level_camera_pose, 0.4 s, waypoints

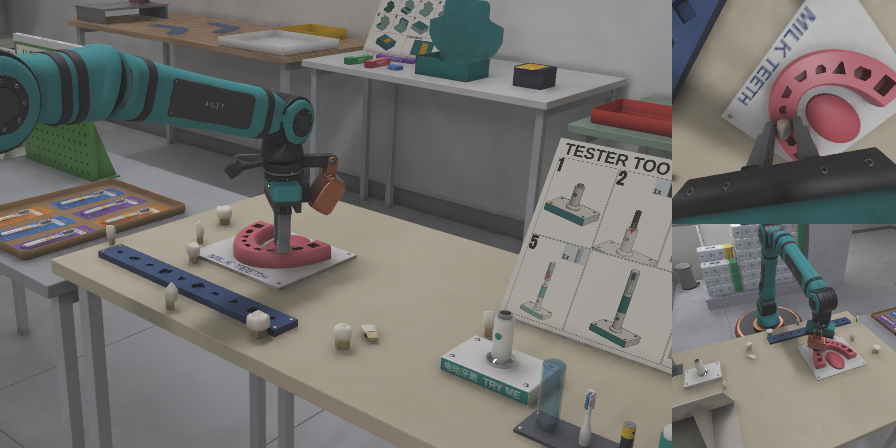R -82 556 1416, -1 100 0, -23 0 97, 25. Camera 1404, 1 34 94, 100 -2 0
R479639604499600500477500597025

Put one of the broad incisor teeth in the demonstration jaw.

R480634604500600500477500597025
